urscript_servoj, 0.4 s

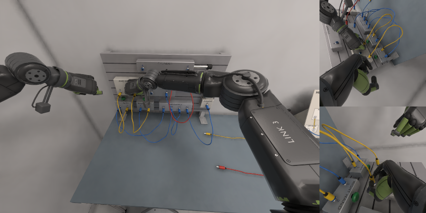R joints 103 3 -107 68 89 -27 -28, 622 145 1096, 65 4 -76, 0 100 5, 2, tips 20 34 106, 19 57 107, 7 45 63, -10 43 56, -22 42 51. L joints 111 71 -93 110 84 -61 -49, 527 330 1164, 61 41 -68, -32 91 26, 11, tips 17 -28 106, 17 -65 108, 6 -44 74, -10 -40 66, -21 -39 60. Torso joints 463. Base. Head 0 40. Camera 106 3 1441, 76 0 -64, 0 -100 0
servoj([1.8063, 0.0487, -1.8648, 1.1840, 1.5473, -0.4760, -0.4911]) # right
rq_move(250) # right
set_thumb([0.020, 0.034, 0.106]) # right
set_index([0.019, 0.057, 0.107]) # right
set_middle([0.007, 0.045, 0.063]) # right
set_ring([-0.010, 0.043, 0.056]) # right
set_little([-0.022, 0.042, 0.051]) # right
servoj([1.9307, 1.2364, -1.6175, 1.9133, 1.4734, -1.0682, -0.8563]) # left
rq_move(226) # left
set_thumb([0.017, -0.028, 0.106]) # left
set_index([0.017, -0.065, 0.108]) # left
set_middle([0.006, -0.044, 0.074]) # left
set_ring([-0.010, -0.040, 0.066]) # left
set_little([-0.021, -0.039, 0.060]) # left
set_torso([0.463])
set_base([0.000, 0.000, 0.0000])
set_head([-0.0005, 0.7002])

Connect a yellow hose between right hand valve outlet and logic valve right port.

servoj([1.7849, 0.0390, -1.8460, 1.1341, 1.5820, -0.4857, -0.5573]) # right
rq_move(255) # right
set_thumb([0.018, 0.051, 0.096]) # right
set_index([0.022, 0.041, 0.097]) # right
set_middle([0.007, 0.045, 0.062]) # right
servoj([1.9287, 1.2339, -1.6184, 1.9082, 1.4742, -1.0663, -0.8589]) # left
set_base([0.000, 0.000, -0.0001])
